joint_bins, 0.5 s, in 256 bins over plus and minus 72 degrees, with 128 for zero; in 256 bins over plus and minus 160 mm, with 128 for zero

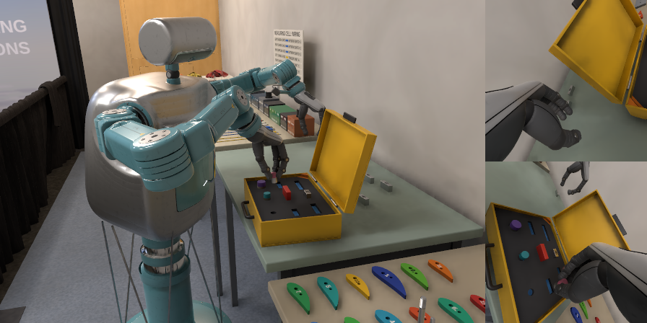R joints 104 41 -78 135 71 -72 33, 416 -58 973, 15 -9 -98, 49 87 0, 6, tips 15 38 124, 21 59 125, 4 58 125. L joints 110 90 -81 139 74 -77 51, 423 334 982, 0 0 -100, -100 0 0, 30, tips 15 -24 124, 21 -69 125, 4 -69 125. Torso joints 213. Base. Camera 751 -983 1347, -39 86 -33, 92 40 -5

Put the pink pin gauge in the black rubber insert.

122 128 124 129 119 130 129 0 128 128 128 128 128 128 128 128 128 128 128 128 128 128 128 128 79 128 128 128 128 128 128 128 128 128 128 128 128 128
